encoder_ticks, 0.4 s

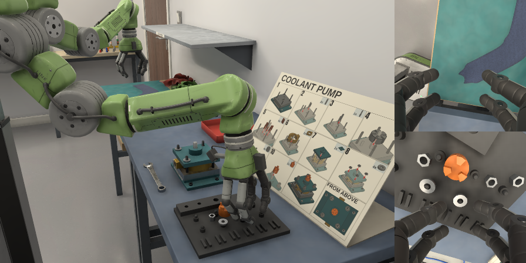R joints 10 11 17 72 137 111 92, 563 -310 45, 14 -15 -98, 74 67 0, 34, tips 19 -25 147, 18 25 147, -18 24 147, -18 -24 147. L joints 60 -12 68 57 120 148 -97, 295 560 170, 0 0 -100, 92 39 0, 55, tips 19 35 146, 18 -36 146, -18 -35 147, -18 35 146. Torso joints 839. Base. Camera 369 -899 481, 13 92 -38, 99 -14 -1
2158,2178,2243,2869,3606,3310,3090,34,19,-25,147,18,25,147,-18,24,147,-18,-24,147,2725,1912,2823,2693,3411,3734,944,55,19,35,146,18,-36,146,-18,-35,147,-18,35,146,839,0,0,2048

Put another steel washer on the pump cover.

2157,2183,2226,2858,3622,3277,3110,33,19,-25,147,18,24,147,-18,24,147,-18,-24,147,2725,1913,2823,2693,3410,3734,944,55,19,35,146,18,-36,146,-18,-35,147,-18,35,146,839,0,0,2048
